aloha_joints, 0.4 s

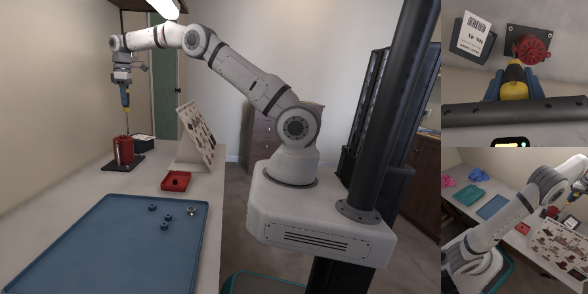R joints 14 52 44 0 84 141, 750 -174 1049, 1 0 -100, -42 91 0, 31. Torso joints 484. Base. Camera 156 613 1164, 19 -93 -31, -97 -22 6
[0.249, 0.904, 0.769, 0.004, 1.462, 2.461, 0.29, 0.484, 0.000, 0.000, 0.000]

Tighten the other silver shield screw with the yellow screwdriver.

[0.250, 0.895, 0.775, 0.006, 1.461, 2.433, 0.20, 0.484, 0.000, 0.000, 0.000]
